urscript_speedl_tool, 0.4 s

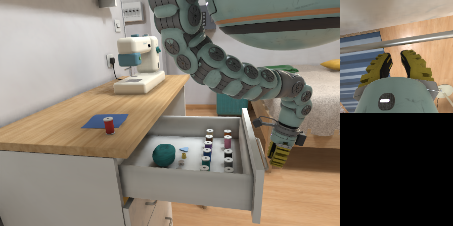R 313 394 624, -22 97 4, 23 1 97, 21. Camera 1002, -2 33 94, 100 7 0

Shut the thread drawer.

speedl(in_tool([0.006, -0.002, 0.005, 0.00, 0.00, 0.00]), a=5)
rq_move(197)
